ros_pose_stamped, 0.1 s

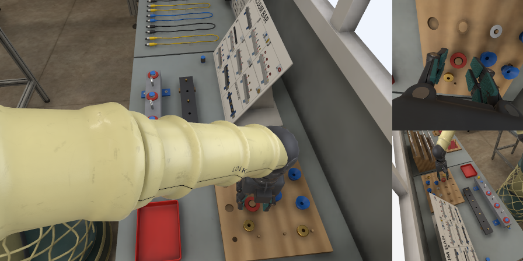R 729 -552 48, 0 0 -100, 79 -61 0, 51. Camera 485 -692 668, 31 52 -80, 84 -54 -3
pose: {position: {x: 0.7286, y: -0.5517, z: 0.0480}, orientation: {x: -0.896, y: -0.443, z: 0.000, w: 0.001}}
gripper: {position: 0.0506}

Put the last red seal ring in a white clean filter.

pose: {position: {x: 0.7290, y: -0.5526, z: 0.0394}, orientation: {x: -0.896, y: -0.443, z: 0.000, w: 0.000}}
